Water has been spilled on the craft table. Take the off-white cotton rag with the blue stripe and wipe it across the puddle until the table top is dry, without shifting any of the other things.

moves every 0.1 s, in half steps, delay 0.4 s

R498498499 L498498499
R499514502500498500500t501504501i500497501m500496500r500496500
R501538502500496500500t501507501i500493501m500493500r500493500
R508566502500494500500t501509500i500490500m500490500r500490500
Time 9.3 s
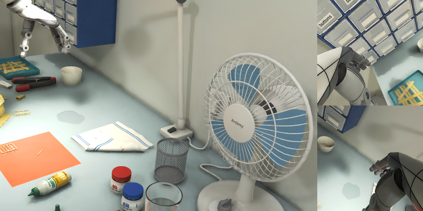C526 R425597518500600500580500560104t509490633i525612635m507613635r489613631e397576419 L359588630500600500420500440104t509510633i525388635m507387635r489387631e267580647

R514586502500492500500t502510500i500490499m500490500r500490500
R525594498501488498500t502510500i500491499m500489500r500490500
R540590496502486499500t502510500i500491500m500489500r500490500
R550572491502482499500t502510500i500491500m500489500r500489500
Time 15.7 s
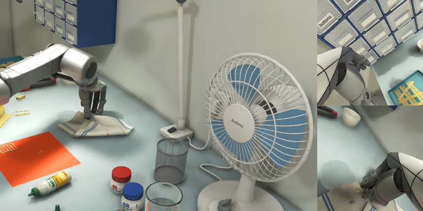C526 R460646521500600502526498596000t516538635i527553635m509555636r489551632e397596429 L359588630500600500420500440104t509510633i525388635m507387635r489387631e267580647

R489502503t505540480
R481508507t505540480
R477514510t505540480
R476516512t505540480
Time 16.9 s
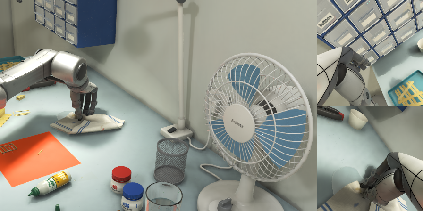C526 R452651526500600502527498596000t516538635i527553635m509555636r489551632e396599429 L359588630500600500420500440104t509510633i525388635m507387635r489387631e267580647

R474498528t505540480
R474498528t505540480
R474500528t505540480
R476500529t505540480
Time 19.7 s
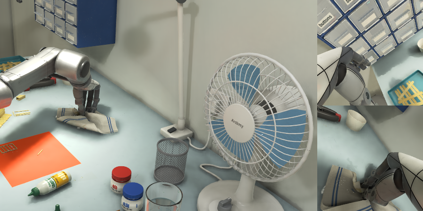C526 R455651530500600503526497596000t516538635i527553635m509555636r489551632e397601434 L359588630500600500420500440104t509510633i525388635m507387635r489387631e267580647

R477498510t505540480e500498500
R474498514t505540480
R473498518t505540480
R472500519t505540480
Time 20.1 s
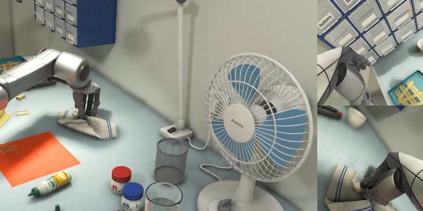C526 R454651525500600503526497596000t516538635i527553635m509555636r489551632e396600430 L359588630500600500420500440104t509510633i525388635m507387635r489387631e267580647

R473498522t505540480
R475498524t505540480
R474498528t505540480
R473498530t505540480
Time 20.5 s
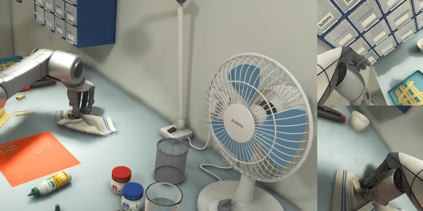C526 R449651529500600502526498596000t516538635i527553635m509555636r489551632e396600429 L359588630500600500420500440104t509510633i525388635m507387635r489387631e267580647

R473498530t505540480
R475498531t505540480
R475498531t505540480
R473498530t505540480
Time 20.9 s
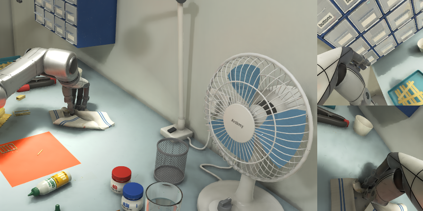C526 R445651533500600502527498596000t516538635i527553635m509555636r489551632e396601431 L359588630500600500420500440104t509510633i525388635m507387635r489387631e267580647

R473498530t505540480
R475498531t505540480
R478498529t505540480
R480498530t505540480
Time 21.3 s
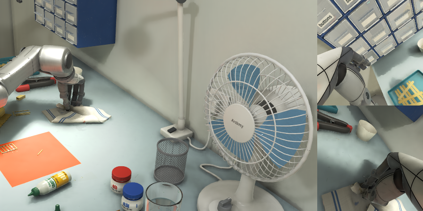C526 R439651541500600502527498596000t516538635i527553635m509555636r489551632e397603435 L359588630500600500420500440104t509510633i525388635m507387635r489387631e267580647

R484498529t505540480
R487500527t505540480
R489498526t505540480
R491498525t505540480
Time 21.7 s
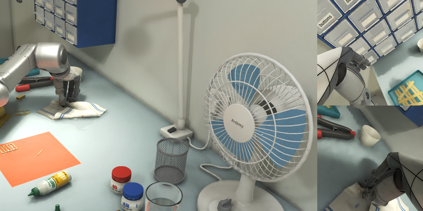C526 R435651547500600502526498596000t516538635i527553635m509555636r489551632e397606439 L359588630500600500420500440104t509510633i525388635m507387635r489387631e267580647

R493498525t505540480
R497498520t505540480
R497498510t505540480
Rt505540480
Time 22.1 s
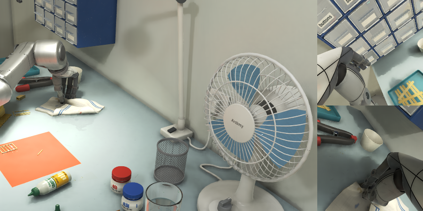C526 R433651553500600502526498596000t516538635i527553635m509555636r489551632e397607444 L359588630500600500420500440104t509510633i525388635m507387635r489387631e267580647

R498498499t505540480
Rt505540480
Rt505540480
Rt505540480
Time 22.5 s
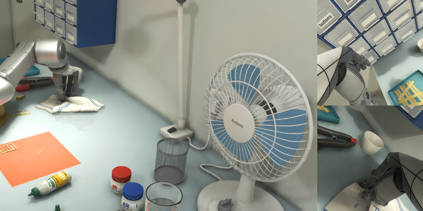C526 R432651557500600502526498596000t516538635i527553635m509555636r489551632e398608448 L359588630500600500420500440104t509510633i525388635m507387635r489387631e267580647

Rt505540480
R499500498t505540480
Rt505540480
Rt505540480
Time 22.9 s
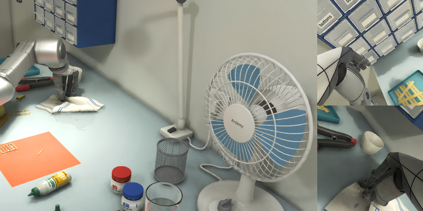C526 R432651557500600502526498596000t516538635i527553635m509555636r489551632e398608448 L359588630500600500420500440104t509510633i525388635m507387635r489387631e267580647

Rt505540480
Rt505540480
R507498498t505540480
R518498494t505540480
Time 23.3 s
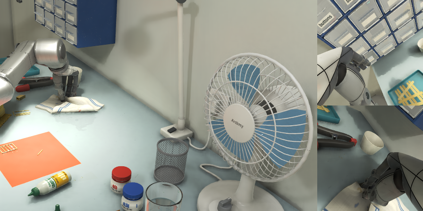C526 R432651557500600502526498596000t516538635i527553635m509555636r489551632e397608448 L359588630500600500420500440104t509510633i525388635m507387635r489387631e267580647

R530498481t505540480
R540498467t505540480
R548500453t505540480
R553498442t505540480
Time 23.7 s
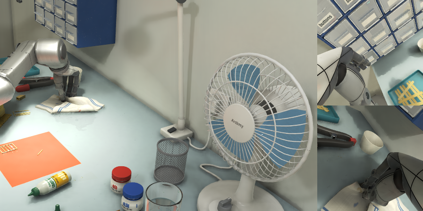C526 R433651557500600502526498596000t516538635i527553635m509555636r489551632e398608448 L359588630500600500420500440104t509510633i525388635m507387635r489387631e267580647

R558498430t505540480
R559500425t505540480
R555500424t505540480
R549498424t505540480
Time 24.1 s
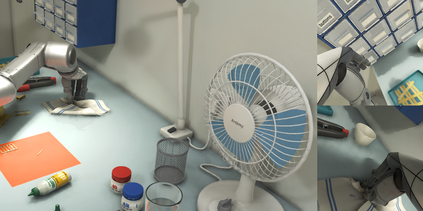C526 R442651549500600502526498596000t517538635i527553635m509555636r489551632e398605445 L359588630500600500420500440104t509510633i525388635m507387635r489387631e267580647

R541500430t505540480
R531498438t505540480
R517498451t505540480
R507498465t505540480
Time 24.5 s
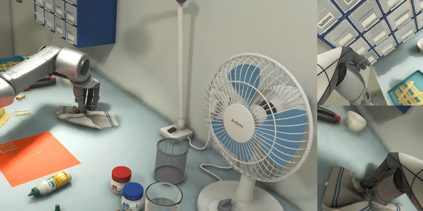C526 R453651535500600503526497596000t517539635i527553635m509555636r489551632e398601437 L359588630500600500420500440104t509510633i525388635m507387635r489387631e267580647

R494500484t505540480
R482500499t505540480
R475498510t505540480
R471498515t505540480e500500500
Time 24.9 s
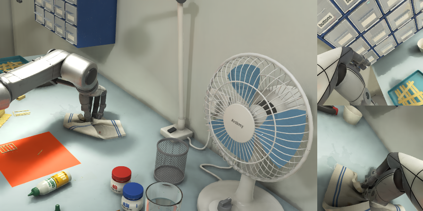C526 R460651521500600503526497596000t517539635i527553635m509555636r489551632e397598430 L359588630500600500420500440104t509510633i525388635m507387635r489387631e267580647

R470500519t505540480e501500502
R470498521t505540480
R469498525t505540480
R468498529t505540480
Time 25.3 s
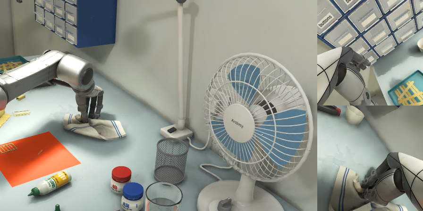C526 R457651521500600502527498596000t516538635i527553635m509555636r489551632e396598428 L359588630500600500420500440104t509510633i525388635m507387635r489387631e267580647

R469498531t505540480
R470498534t505540480
R470498535t505540480
R470498535t505540480
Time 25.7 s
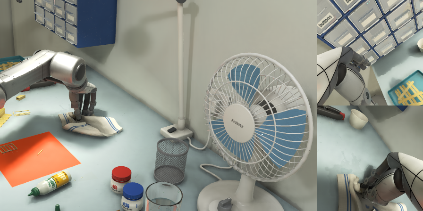C526 R452651525500600502527498596000t516538635i527553635m509555636r489551632e396599427 L359588630500600500420500440104t509510633i525388635m507387635r489387631e267580647

R469500537t505540480
R469498537t505540480
R469498537t505540480
R470500535t505540480
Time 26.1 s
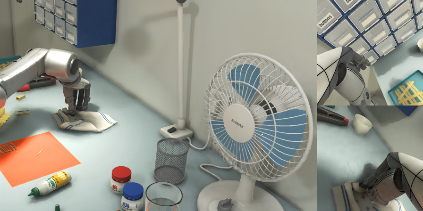C526 R445651533500600502526498596000t516538635i527553635m509555636r489551632e396601430 L359588630500600500420500440104t509510633i525388635m507387635r489387631e267580647

R470498535t505540480
R470498535t505540480
R472498536t505540480
R474498535t505540480
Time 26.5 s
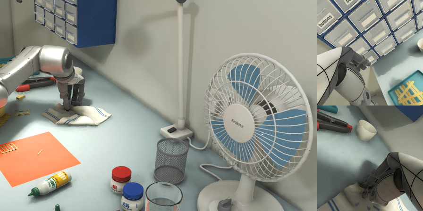C526 R439651541500600502527498596000t516538635i527553635m509555636r489551632e397603435 L359588630500600500420500440104t509510633i525388635m507387635r489387631e267580647

R479500534t505540480
R483500535t505540480
R487498532t505540480
R488498530t505540480
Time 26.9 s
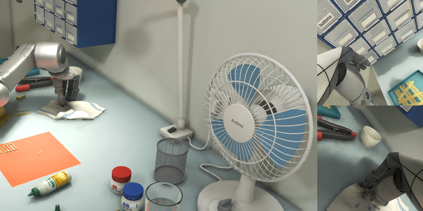C526 R434651549500600502526498596000t516538635i527553635m509555636r489551632e397606440 L359588630500600500420500440104t509510633i525388635m507387635r489387631e267580647

R491498527t505540480
R493498525t505540480
R502498515t505540480
R514498502t505540480
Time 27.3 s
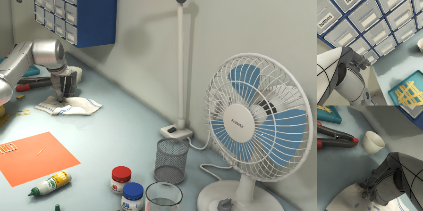C526 R431651556500600502526498596000t516538635i527553635m509555636r489551632e397608446 L359588630500600500420500440104t509510633i525388635m507387635r489387631e267580647

R527500484t505540480
R537500470t505540480
R547498455t505540480
R555498442t505540480
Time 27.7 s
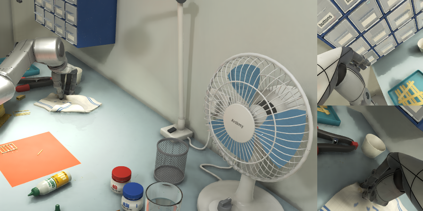C526 R431651560500600502526498596000t516538635i527553635m509555636r489551632e398609451 L359588630500600500420500440104t509510633i525388635m507387635r489387631e267580647

R560500431t505540480
R564498422t505540480
R568498417t505540480
R569500413t505540480
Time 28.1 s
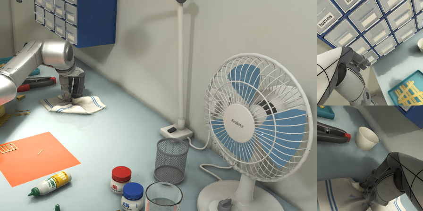C526 R438651555500600502526498596000t516538635i527553635m509555636r489551632e398606448 L359588630500600500420500440104t509510633i525388635m507387635r489387631e267580647

R567498412t505540480
R566498416t505540480
R562498423t505540480
R558498430t505540480
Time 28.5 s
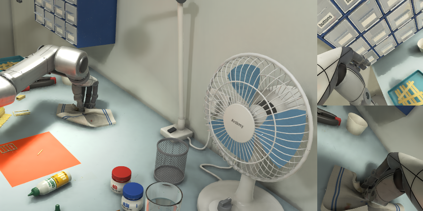C526 R453651536500600503526497596000t517539635i527553635m509555636r489551632e398602439 L359588630500600500420500440104t509510633i525388635m507387635r489387631e267580647

R551496441t505540480e507484506
R543496454t505540480e507484512
R533494467t505540480
R521494483t505540480
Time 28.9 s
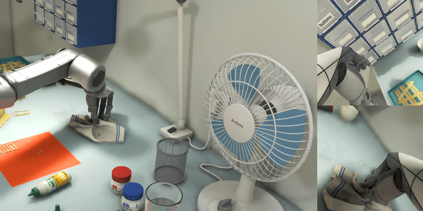C526 R467651519500600503526497596000t517539635i527553635m509555636r489551632e398598433 L359588630500600500420500440104t509510633i525388635m507387635r489387631e267580647

R510494492t505540480
R502496499t505540480
Rt505540480
Rt505540480
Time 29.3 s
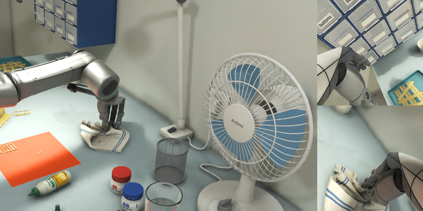C526 R476651509500600503526497596000t516538635i527553635m509555636r489551632e399595434 L360588630500600500420500440104t509510633i525388635m507387635r489387631e267580647

Rt505540480
Rt505540480
R491498504t505540480
R473498516t505540480
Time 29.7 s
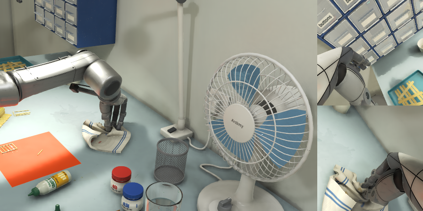C526 R477650509500600503526498596000t516538635i527553635m509555636r489551632e400595435 L359588630500600500420500440104t509510633i525388635m507387635r489387631e267580647

R453498529t505540480
R441498536t505540480
R436500539t505540480
R435500541t505540480
